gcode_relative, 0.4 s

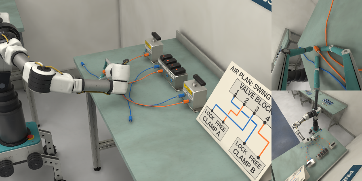R 527 -295 901, -1 87 -49, 0 -49 -87, 28, tips 0 -20 200, 18 11 200, -18 11 200. Base. Camera 64 -1983 1947, 29 78 -56, 93 -36 -1

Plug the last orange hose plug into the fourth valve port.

G91 G1 X0.4 Y3.4 Z-5.4 A-0.3 B-0.1 C0.1 S24.6
M100 (thumb) 0.0 3.3 -0.2
M100 (index) -2.8 -1.8 -0.1
M100 (middle) 2.7 -1.7 0.0
